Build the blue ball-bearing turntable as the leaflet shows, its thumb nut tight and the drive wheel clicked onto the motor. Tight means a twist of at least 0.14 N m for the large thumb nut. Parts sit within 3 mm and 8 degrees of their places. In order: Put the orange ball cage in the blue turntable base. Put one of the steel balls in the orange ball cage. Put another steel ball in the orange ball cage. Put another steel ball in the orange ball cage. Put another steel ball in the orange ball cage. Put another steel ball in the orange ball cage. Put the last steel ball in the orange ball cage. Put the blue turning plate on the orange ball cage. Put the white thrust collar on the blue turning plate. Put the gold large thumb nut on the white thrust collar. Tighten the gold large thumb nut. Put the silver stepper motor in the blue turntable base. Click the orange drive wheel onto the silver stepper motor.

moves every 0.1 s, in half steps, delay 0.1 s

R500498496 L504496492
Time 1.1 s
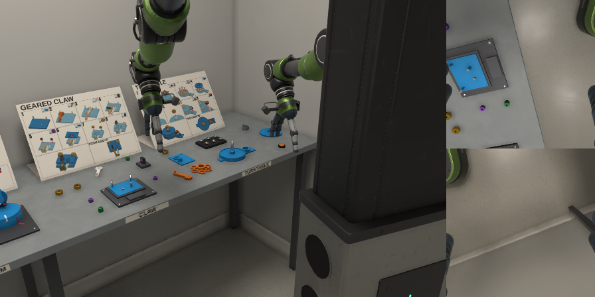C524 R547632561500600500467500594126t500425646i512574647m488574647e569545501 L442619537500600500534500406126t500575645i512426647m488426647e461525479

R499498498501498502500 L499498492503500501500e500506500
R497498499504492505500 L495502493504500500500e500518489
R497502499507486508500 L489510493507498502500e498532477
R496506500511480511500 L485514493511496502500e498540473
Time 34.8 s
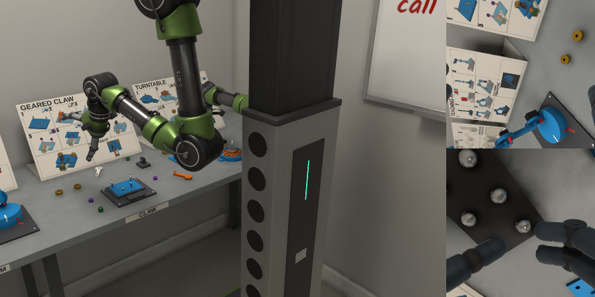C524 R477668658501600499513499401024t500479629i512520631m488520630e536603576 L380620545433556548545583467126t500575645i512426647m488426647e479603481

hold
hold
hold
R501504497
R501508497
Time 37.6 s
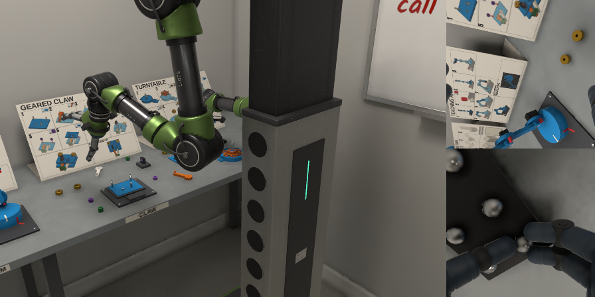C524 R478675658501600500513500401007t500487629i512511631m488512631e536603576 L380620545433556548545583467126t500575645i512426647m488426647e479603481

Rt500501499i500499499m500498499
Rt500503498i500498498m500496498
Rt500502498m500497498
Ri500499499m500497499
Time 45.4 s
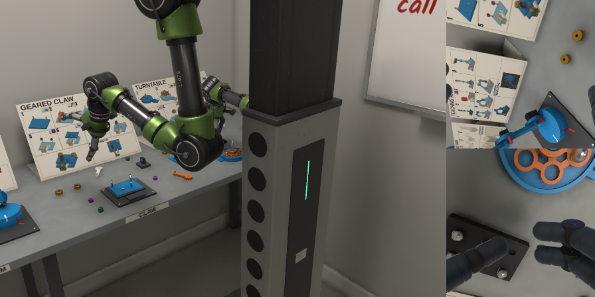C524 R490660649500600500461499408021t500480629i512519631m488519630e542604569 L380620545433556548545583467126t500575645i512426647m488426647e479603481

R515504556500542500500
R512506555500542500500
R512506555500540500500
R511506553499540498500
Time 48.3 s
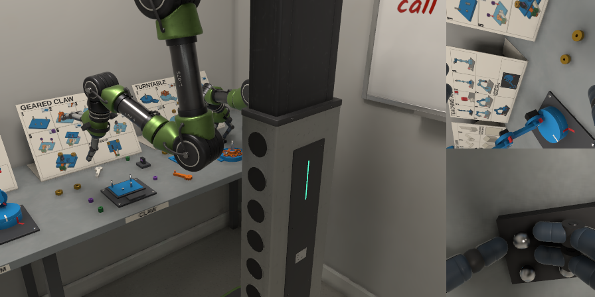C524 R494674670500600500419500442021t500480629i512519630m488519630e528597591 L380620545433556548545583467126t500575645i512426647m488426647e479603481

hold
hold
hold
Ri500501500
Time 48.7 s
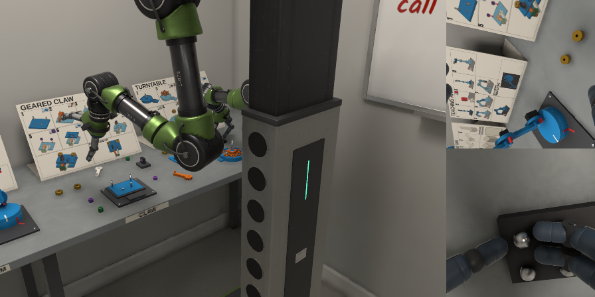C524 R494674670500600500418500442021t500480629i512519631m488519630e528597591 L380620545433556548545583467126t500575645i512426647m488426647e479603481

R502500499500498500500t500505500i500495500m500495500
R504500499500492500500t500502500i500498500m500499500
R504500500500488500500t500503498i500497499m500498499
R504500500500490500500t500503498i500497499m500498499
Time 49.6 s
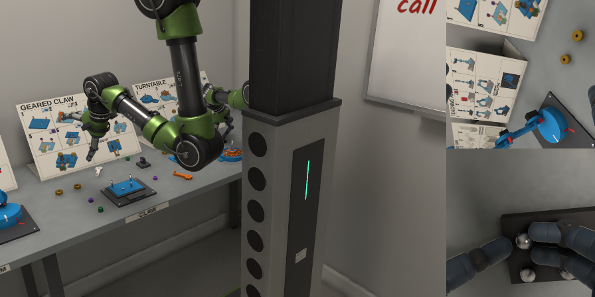C524 R494674670500600500422500438014t500484629i512515630m488515630e529598590 L380620545433556548545583467126t500575645i512426647m488426647e479603481

Rt500503499i500498499m500498500
Rt500500501i500499500m500500501
R499500498t500499501m500499501
hold
R501500497
hold
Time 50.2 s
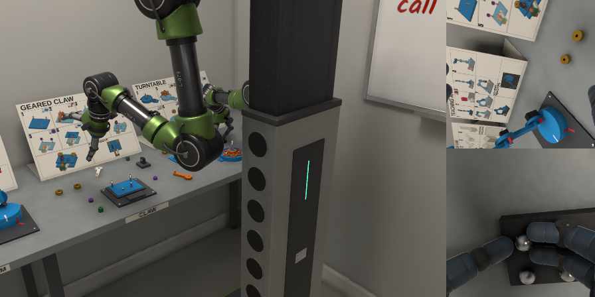C524 R494674670500600500422500438012t500485629i512514630m488514631e528598590 L380620545433556548545583467126t500575645i512426647m488426647e479603481

hold
hold
hold
hold
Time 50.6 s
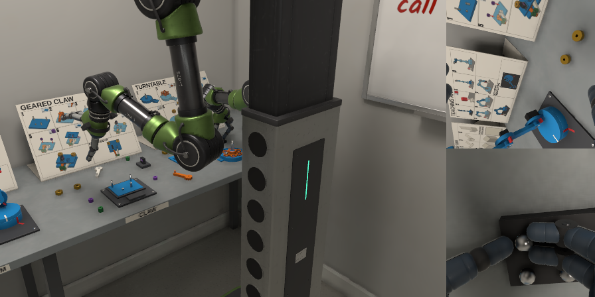C524 R494674670500600500422500438012t500485630i512514630m488514631e529598590 L380620545433556548545583467126t500575645i512426647m488426647e479603481

Rm500500499
hold
hold
Rm500501500
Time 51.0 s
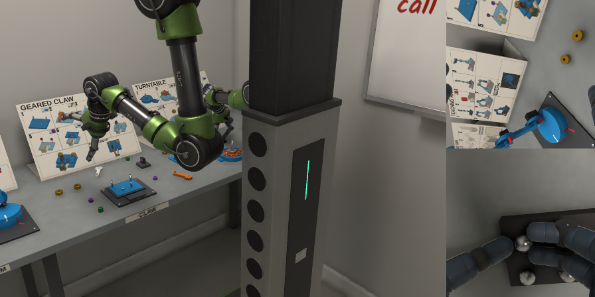C524 R494675670500600500422500438012t500485630i512514630m488513630e529598590 L380620545433556548545583467126t500575645i512426647m488426647e479603481

Rt500502500i500499500m500500501
Rt500505500i500495500m500496501
Rt500505500
Rt500505500i500495500m500500501
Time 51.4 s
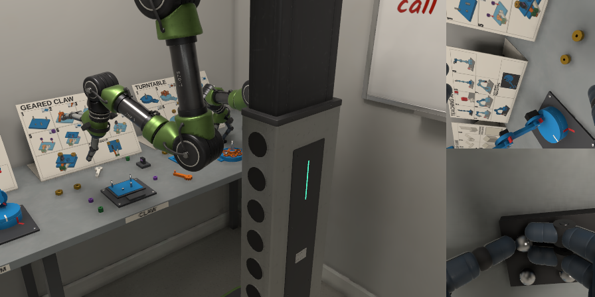C524 R494675670500600500422500438007t500488630i512511631m488512631e529598590 L380620545433556548545583467126t500575645i512426647m488426647e479603481

Rt500501499i500500499m500499499
R501500497t500503498i500499499m500497498
Rt500503497m500496498
Rt500502498
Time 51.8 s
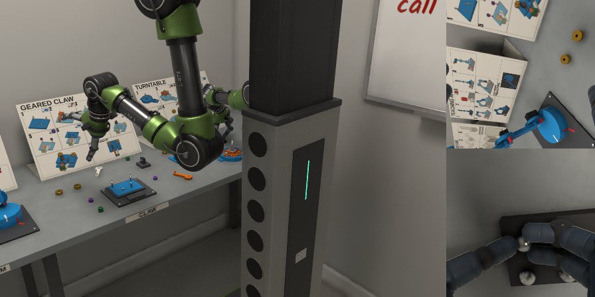C524 R494675670500600500422500438006t500489630i512510630m488513631e529598590 L380620545433556548545583467126t500575645i512426647m488426647e479603481

hold
hold
hold
R501488497
R501476497
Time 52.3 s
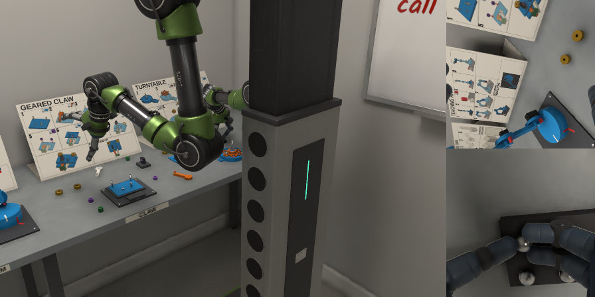C524 R494675670500600500422500438005t500489629i512510630m488512631e529598590 L380620545433556548545583467126t500575645i512426647m488426647e479603481

R502460499t500503499
R501450497
R504444483
R506446464500498500500
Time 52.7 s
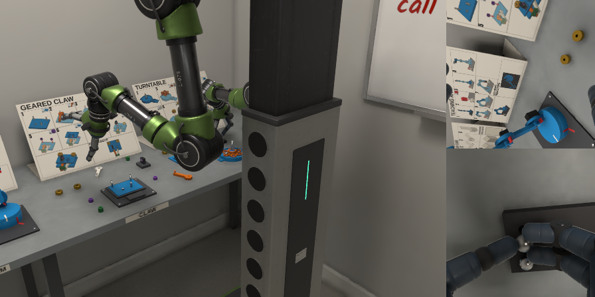C524 R494668669500600500422500438005t500489629i512510630m488512631e529598589 L380620545433556548545583467126t500575645i512426647m488426647e479603481

R508452446
R508462435500496500500m500496498
R508470429
R510474424500496500500
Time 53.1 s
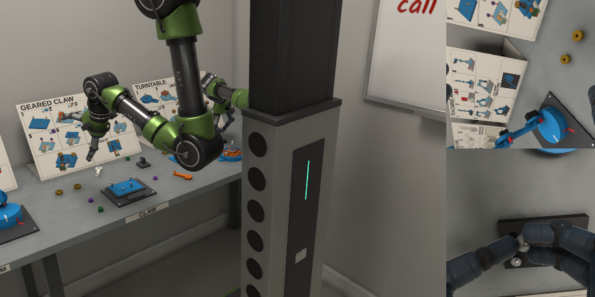C524 R496660661500600500423500436005t500489629i512510630m488512631e533601582 L380620545432556548545583467126t500575645i512426647m488426647e479603481

R509474420
R509474420500496500500
R511474421
R516478422
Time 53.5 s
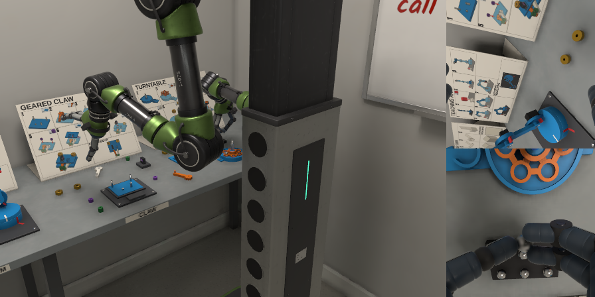C524 R497656648500600501424500435005t500489629i512510630m488512631e540604572 L380620545432556548545583467126t500575645i512426647m488426647e479603481

R521484424497500499500
R528494426497504499500
R533502428
R537508428498506501500
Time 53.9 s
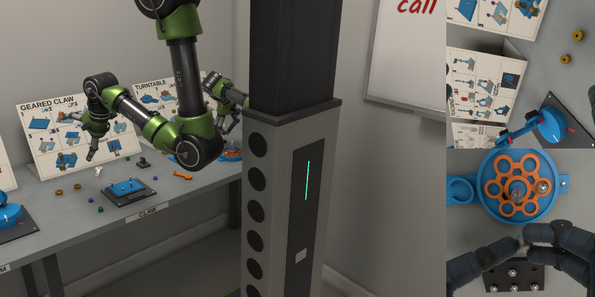C524 R501654635500600500424500435005t500489629i512510630m488512631e547605563 L380620545433556548545583467126t500575645i512426647m488426647e479603481

R538518435500506500500
R534530442
R524544461500504500500
R514550480
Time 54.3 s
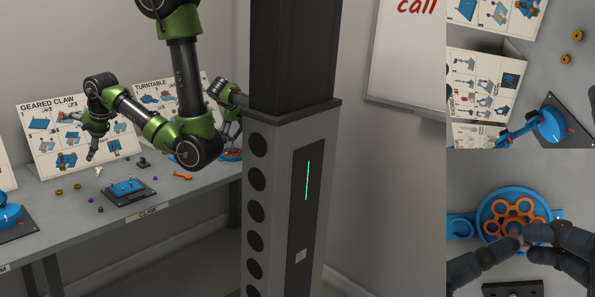C524 R507657625500600500422500438005t500489629i512510630m488512631e555605555 L380620545433556548545583467126t500575645i512426647m488426647e479603481

R506548493
R502538499
R500524500
hold
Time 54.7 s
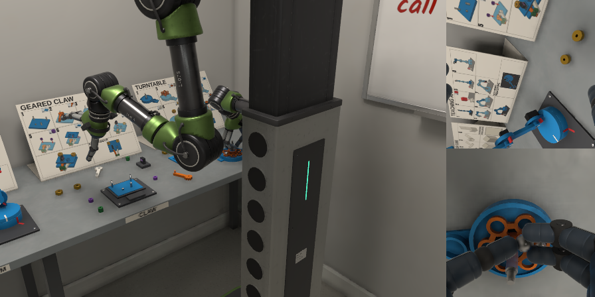C524 R508665623500600500421500438005t500489629i512510630m488512631e557604553 L380620545433556548545583467126t500575645i512426647m488426647e479603481

hold
hold
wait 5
R500500500
R497506499
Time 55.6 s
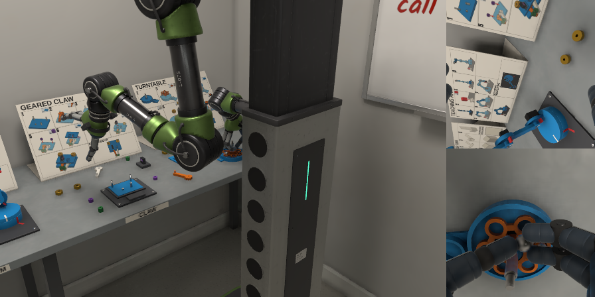C524 R508666623500600500421500438005t500489629i512510630m488512631e557604554 L380620545433556548545583467126t500575645i512426647m488426647e479603481

R497510499
R497514499
R499514498
R500514500
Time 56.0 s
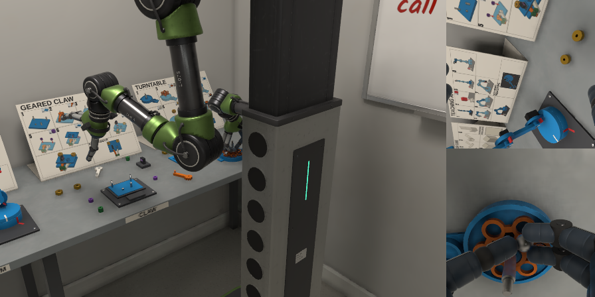C524 R507668623500600500421500438005t500489629i512510630m488512631e556604554 L380620545433556548545583467126t500575645i512426647m488426647e479603481

R500514500
R500514500
R502512499
R502510499
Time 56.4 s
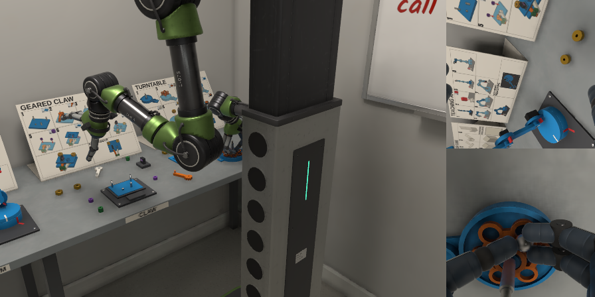C524 R507671623500600500421500438005t500489629i512510630m488512631e556605554 L380620545433556548545583467126t500575645i512426647m488426647e479603481

R502508499t500502499m500495497
R499506498
R499504498
hold
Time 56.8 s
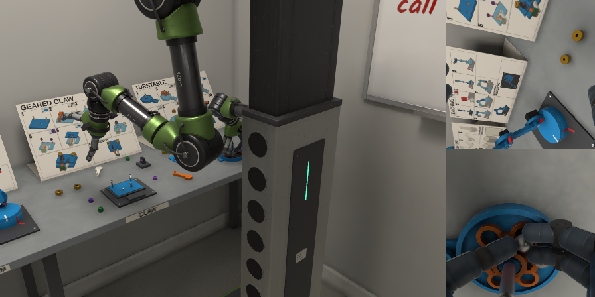C524 R507672624500600500421500438005t500489629i512510630m488512631e556605555 L380620545433556548545583467126t500575645i512426647m488426647e479603481

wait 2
Rm500497498
Rt500501500m500499500
Rt500499500i500501500m500501500
Rt500497500i500503500m500502500
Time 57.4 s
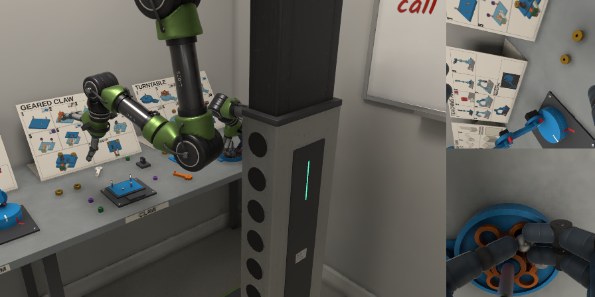C524 R507672623500600500421500438005t500489629i512510630m488512631e556605555 L380620545433556548545583467126t500575645i512426647m488426647e479603481

Rt500496500i500504500m500504500
hold
Ri500502500m500501500
hold
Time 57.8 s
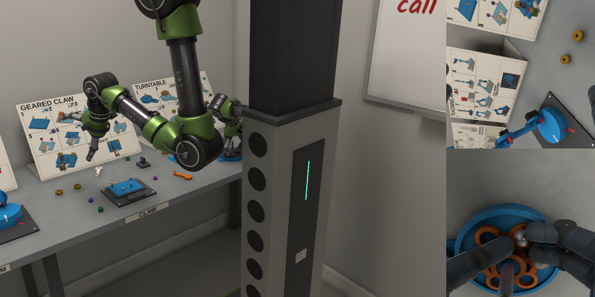C524 R507672623500600500421500438013t500485630i512513630m488515631e556605555 L380620545433556548545583467126t500575645i512426647m488426647e479603481

Ri500501500m500499499
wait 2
R501488497t500499500i500501500m500501500
R501476497
R503458497t500499500i500501500
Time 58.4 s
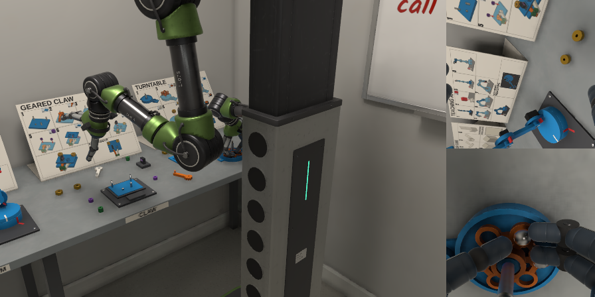C524 R507671623500600500421500438014t500484630i512515630m488515631e556605555 L380620545433556548545583467126t500575645i512426647m488426647e479603481

R503446497
R501432497
R498426501t500497500i500503500m500503500
R492428512
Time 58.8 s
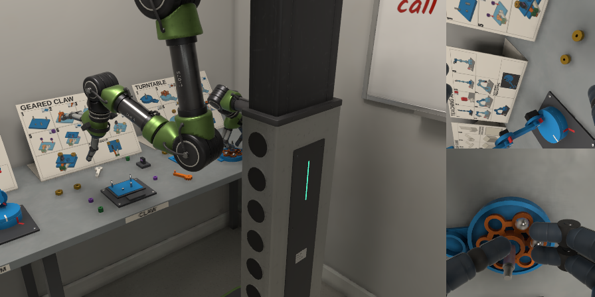C524 R507662623500600500421500438016t500483630i512516630m488516631e557604554 L380620545433556548545583467126t500575645i512426647m488426647e479603481

R486438525t500497500i500503500
R477460543
R470482556
R466498564
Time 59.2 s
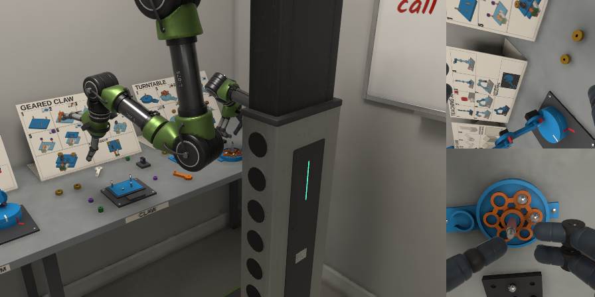C524 R504653628500600500421500438022t500480630i512519631m488519631e553605557 L380620545433556548545583467126t500575645i512426647m488426647e479603481

R466506568
R468510569
R468514569
R466518570500502500500
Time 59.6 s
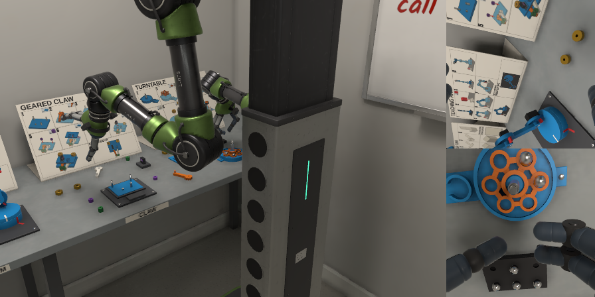C524 R498654639500600500421500438022t500480630i512519631m488519631e544605565 L380620545433556548545583467126t500575645i512426647m488426647e479603481

R466520570500504500500
R466522570501506502500
R468520569
R468522569503504501500
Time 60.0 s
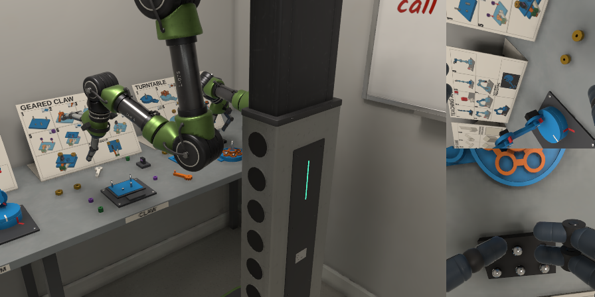C524 R492658651500600499420500440022t500480630i512519631m488519631e536603575 L380620545433556548545583467126t500575645i512426647m488426647e479603481

R469526565502504499500
R476534551
R485542535
R494542517501502502500
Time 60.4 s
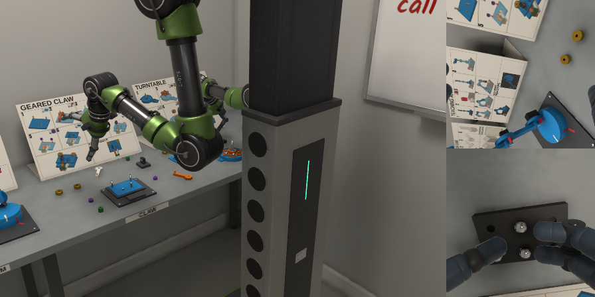C524 R487663662501600499419500442022t500480630i512519631m488519631e528599585 L380620545433556548545583467126t500575645i512426647m488426647e479603481

R498534505
R499522498
hold
hold
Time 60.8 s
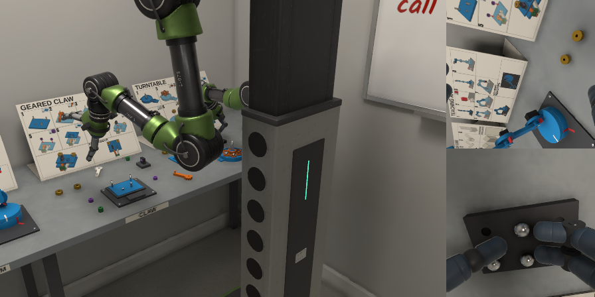C524 R486669663500600500418500442022t500480630i512519631m488519631e526598588 L380620545433556548545583467126t500575645i512426647m488426647e479603481

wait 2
R502502499
R502506499
R502510499
R502512499
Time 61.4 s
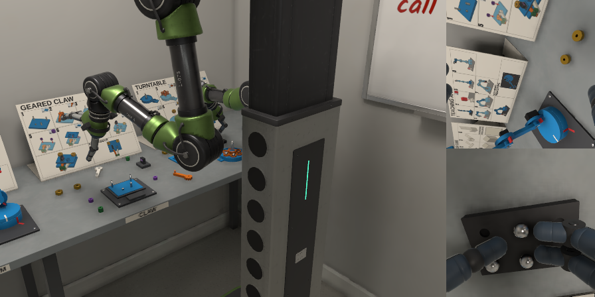C524 R486669663500600500418500442022t500480630i512519631m488519631e526598588 L380620545433556548545583467126t500575645i512426647m488426647e479603481

R501514497
R501514497
R501514497
R501512497
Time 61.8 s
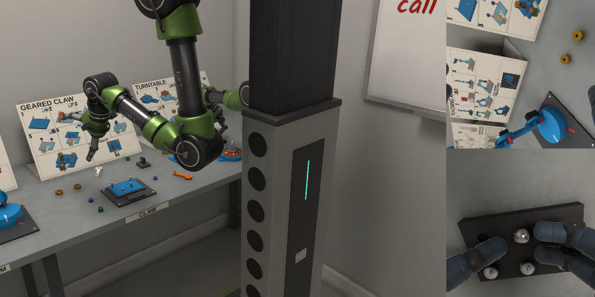C524 R486672663500600500418500442022t500480630i512519631m488519631e526598588 L380620545433556548545583467126t500575645i512426647m488426647e479603481

R501510497
R499508498
R500506500
R501502502
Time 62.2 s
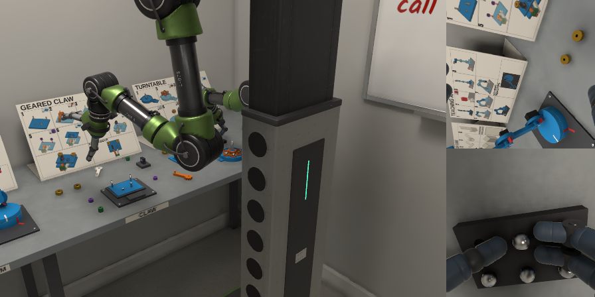C524 R486674663500600500418500442022t500480630i512519631m488519631e526598588 L380620545433556548545583467126t500575645i512426647m488426647e479603481

R503500501
hold
hold
hold
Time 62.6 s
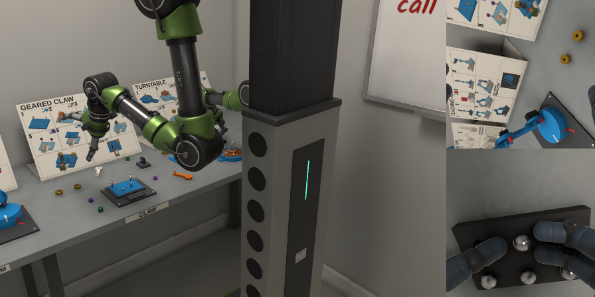C524 R486674663500600500418500442022t500480630i512519631m488519631e525597589 L380620545433556548545583467126t500575645i512426647m488426647e479603481

Rt500505500i500496500m500496500
Ri500495500m500495500
Rt500505500i500495500m500495500
Rt500505500i500495500m500495500
Rt500505500i500495500m500495500
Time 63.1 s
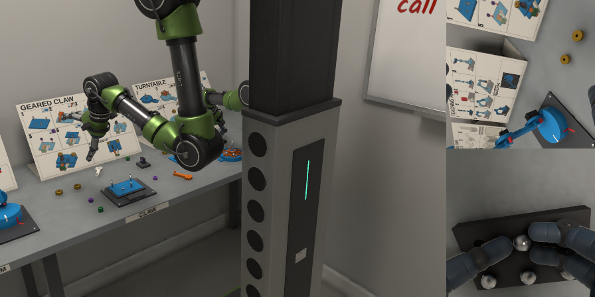C524 R486674663500600500418500442012t500485630i512514631m488514631e526597589 L380620545433556548545583467126t500575645i512426647m488426647e479603481

Rt500505500i500495500m500495500
Rt500500499i500495500m500499500
Rt500502499i500499500m500499499
Rt500504497i500499498m500498498
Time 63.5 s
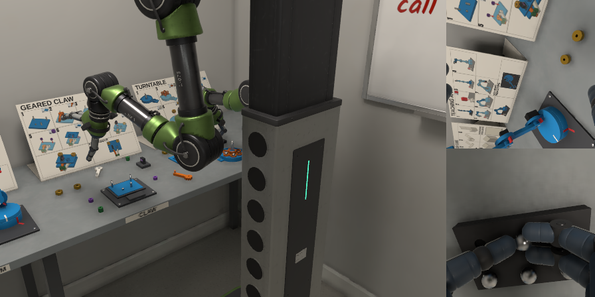C524 R486674663500600500418500442006t500487630i512510631m488511631e526597589 L380620545433556548545583467126t500575645i512426647m488426647e479603481

Ri500500499
hold
Rt500503499
Rm500497499
